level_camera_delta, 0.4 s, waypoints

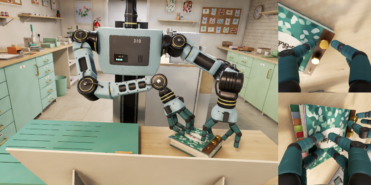R 205 387 668, 51 77 -39, 61 -64 -47, 7, tips 19 -9 129, 19 14 131, -19 14 131, -19 -9 129. L 314 385 610, 0 100 0, 96 0 -29, 27, tips 19 20 131, 19 -24 131, -19 -56 131, -19 56 131. Base. Camera 441, 1 33 94, 100 -4 0

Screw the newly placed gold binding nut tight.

R500504499500500500506t500494502i500499500m500500500r500496502 L500500500500500500473t500489500i500511501m500500500r500501500 B500501500
